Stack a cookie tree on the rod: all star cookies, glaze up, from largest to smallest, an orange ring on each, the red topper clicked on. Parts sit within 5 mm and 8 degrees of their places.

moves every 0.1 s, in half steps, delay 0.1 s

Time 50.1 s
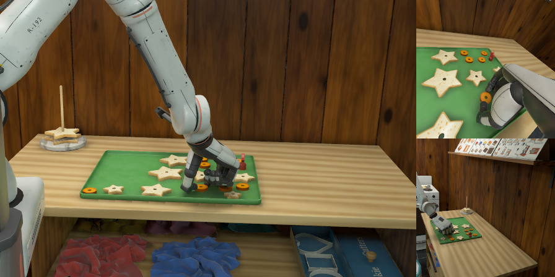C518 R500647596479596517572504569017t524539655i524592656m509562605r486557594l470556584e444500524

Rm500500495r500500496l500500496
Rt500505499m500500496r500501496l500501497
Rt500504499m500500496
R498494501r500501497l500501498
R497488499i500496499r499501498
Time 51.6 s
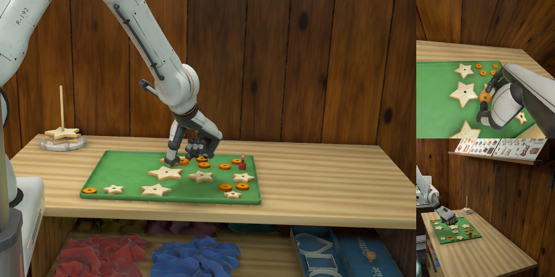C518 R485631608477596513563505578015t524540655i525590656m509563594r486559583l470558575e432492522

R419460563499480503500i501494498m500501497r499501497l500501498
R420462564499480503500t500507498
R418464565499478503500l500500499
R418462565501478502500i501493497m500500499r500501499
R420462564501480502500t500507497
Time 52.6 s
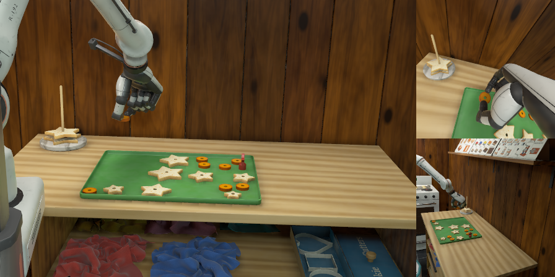C518 R441612643473596500528508596015t525541655i524590657m509564589r485561580l468559572e416491532

R420466564499480503500
R418466565501480502500
R417466566501482502500
R417468564501482502500t499505498
R418470565501482502500t499506497
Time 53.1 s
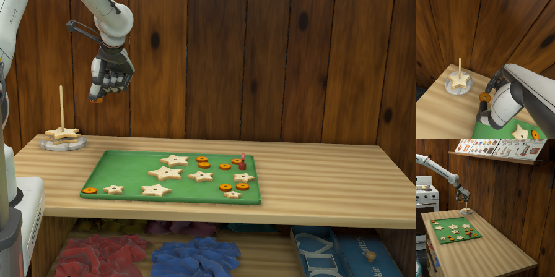C518 R418603661473596493509510599015t525541655i524590657m509564589r485561580l468559572e411496541

R417472566501482502500t499507497i501493497
R417476566501484502500t500507497
R422480563501486502500
R431486555501488502500
R444494542
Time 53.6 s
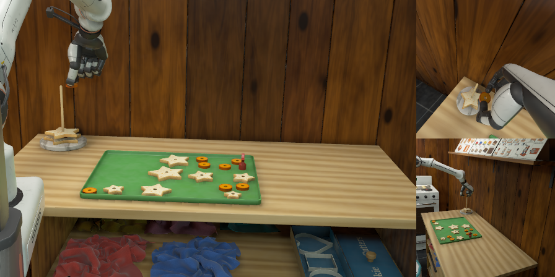C518 R396597679475596487492511599015t524541655i524590657m509564589r485561580l468559572e405507555

R461500529504498502500
R478502518
R491500508
Rt500505498i501495498
Rt500503499i501496498m500500501
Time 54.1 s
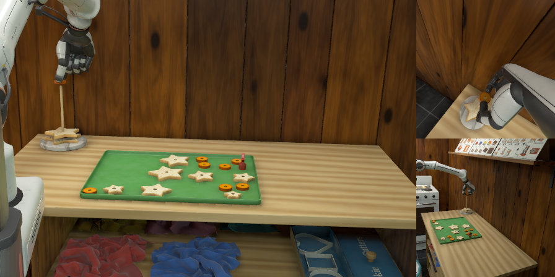C518 R386597687475596487489511599015t524541655i524590657m509564589r485561580l468559572e402514561

Rm500499502r500499502l501499502
Rm500499503
Rm500499503r500499503l501499502
hold
hold
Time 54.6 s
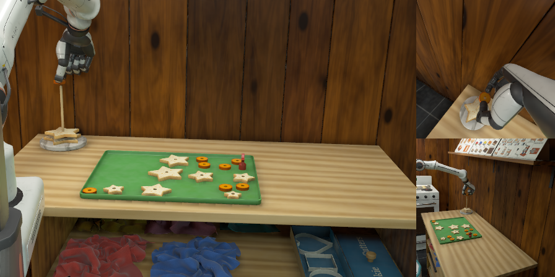C518 R386597687475596487489510599015t524540655i525590656m509563592r486560582l469558574e402514560

R502498496
hold
hold
hold
R502500499
R504504500
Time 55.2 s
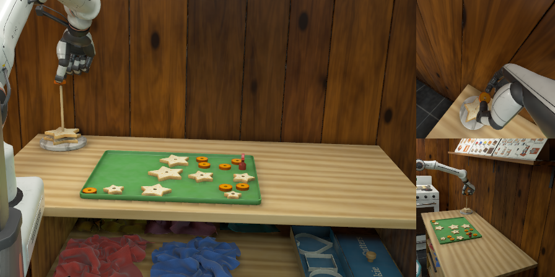C518 R386597686475596487489510599015t524540655i525590656m509563593r486560583l469558575e402513560

R504508500
R503512501
R502520499
R501528497
R499546498t500505498m500500501l501500501
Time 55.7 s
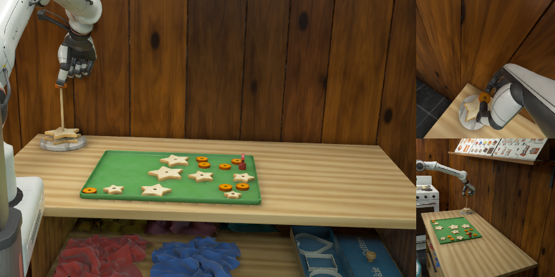C518 R387601687475596487489510599015t525540655i525589656m509563593r486560583l469558575e403515561

R499560498t500504498
R499574498t500505498
R500576500m500500499r500500499l501500499
R499576498500500500500t500506498i500496499m500501497r500501498l500501498
R501574497t500507498r500501497
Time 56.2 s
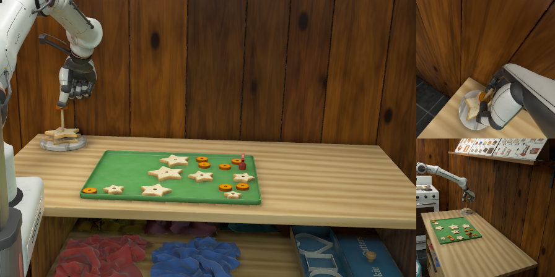C518 R387620687475596487489511599015t524540655i525589656m509563593r486560583l469558575e403520564

R502570499t501508497i501495498m500501497l500501498
R500562500t501508497i501494497r500501498
R500542500
R499524498i501494498
R500510500t501508497
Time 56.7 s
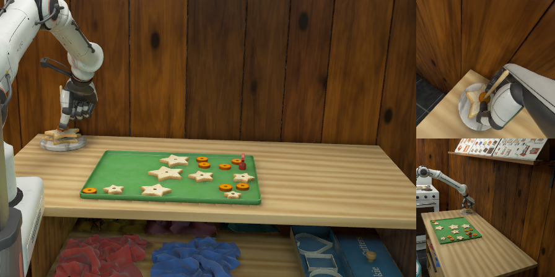C518 R387636687475596486489511599015t524540655i525589656m509564590r486561580l469559573e403528569

hold
Rt501507497i501495498m500500499
Rt501508497
Rt500506498i500496498
Rt500502499i500499499m500500501
Rt500499500i500501500
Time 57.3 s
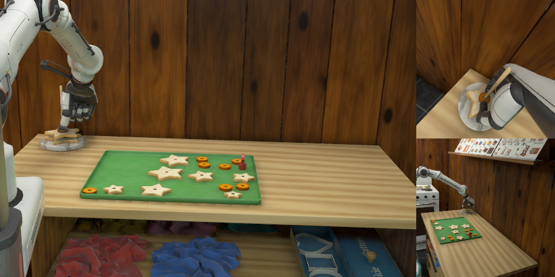C518 R387637687475596487489511599016t524540655i525589656m509564589r486561580l469559573e403529569

Rt500499500i500502500
Rt500498500i500503500
Rt500497500i500503500
Rt499495500i499507500m500499504r500499502l500499502
Rt499494500i499509500m500498509r500500505l500499504
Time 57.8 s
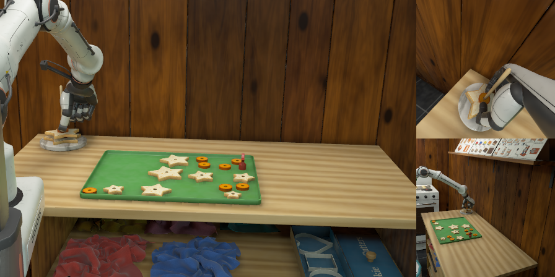C518 R387637687475596487489511599020t524537655i525592656m509564590r486561580l469559573e403529569

Ri499507500m500498510r500498505l501498504
Rm500500508r500495506l501498508
Rt500500499m500500506r500497506
Rm500500504r500498505l500500504
R501496497m500500503l501500502
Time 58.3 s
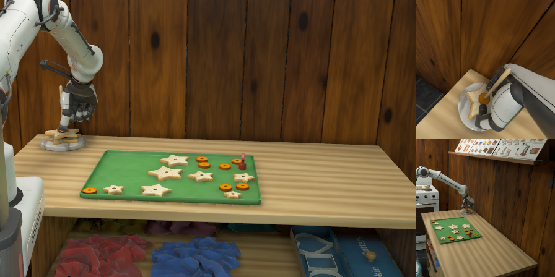C518 R387637687475596487489511599028t524532655i524601656m509562603r486556589l469556582e403529569

R505486497r500500503l501500502
R511476498
R526470500r500501502l500499501
R542472500
R558476487502500499500
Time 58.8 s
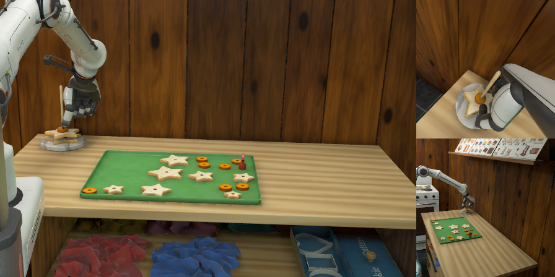C518 R391632687475596487489511599028t524532654i524601656m509562605r486557593l470556584e404527568

R566482470r500500501
R573488452502502496500
R582490439502504496500
R585490432503504493500
R584492431503502493500
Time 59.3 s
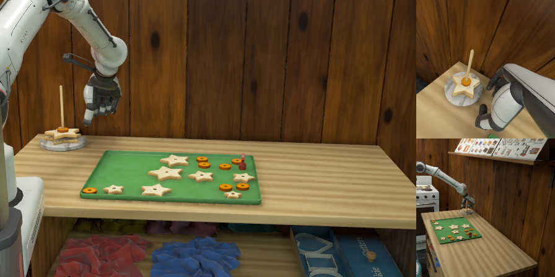C518 R411629676477597490492508599028t524532654i524601656m509562605r486557594l469555584e412517561

R581494430501502494500
R582496427501504494500
R582494427501504494500
R581494426501502494500
R582496427501502494500
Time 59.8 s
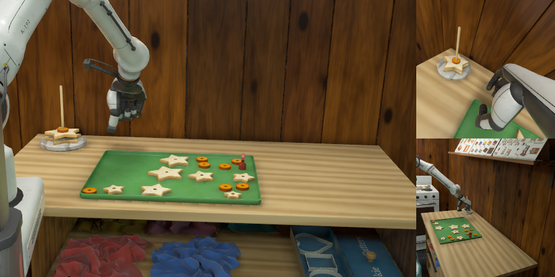C518 R434627658482598495496504600028t524532654i524601656m509562605r486557594l469555584e419506550

R582498427501502494500
R581498426500504493500
R581498426500504493500
R579500427501502494500
R579504430501502494500
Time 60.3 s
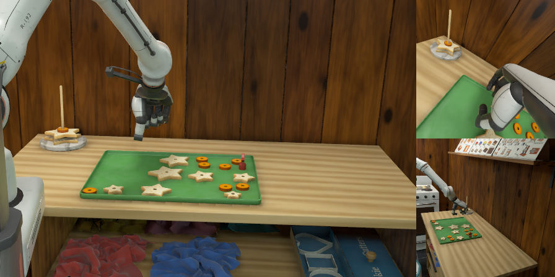C518 R456627639487599498499502600028t524532654i524601656m509562605r486557594l469555584e426499539

R571506437500504496500
R564506444500502496500
R556512451500502496500
R551516456
R536518468
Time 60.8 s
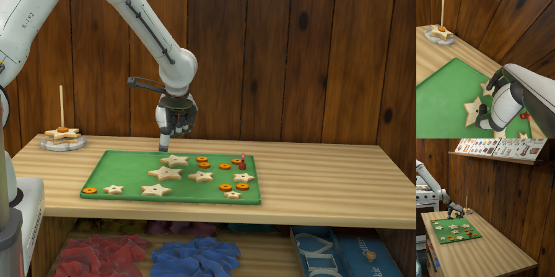C518 R475629624491600500501500600028t524532654i524601656m509562605r486557594l469555584e433497531

R522514482499500498500
R509508492
hold
hold
hold
hold
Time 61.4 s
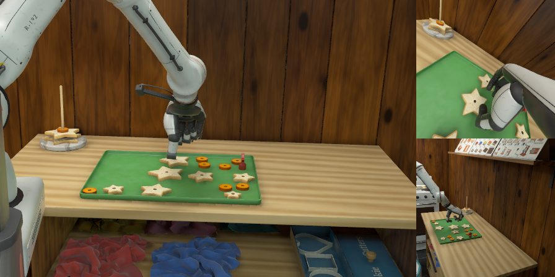C518 R479632620492600500502500600028t524532654i524601656m509562605r486557594l469555584e436499531

hold
R496498498
hold
R497498499
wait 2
Rt500500501
Rt500497506i499505508
Rt500485517i497520518
Rt500472521i498536519
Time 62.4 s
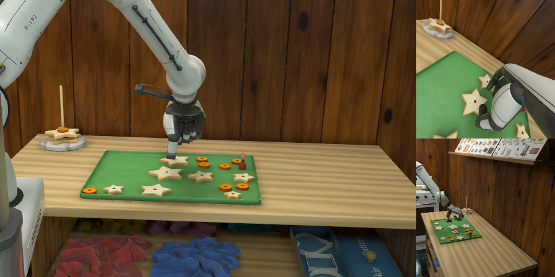C518 R479632620492600500502500600030t524531656i523602659m509562605r486557594l469555584e436499531

Rt499460514i500534511
Rt500470504i501525501
Rt499484499
Rt498494498i500504499
hold
